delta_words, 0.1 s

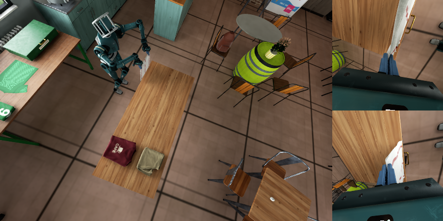R -110 1619 1213, 32 94 -12, -88 34 33, 3. L -17 1618 1461, 32 94 -12, -88 34 33, 2. Base. Camera 2724, 14 93 35, 99 -15 0

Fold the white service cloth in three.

R right 2 down 9 tipaway 0 close 3 L right 2 down 9 tipaway 0 close 1 B500500500
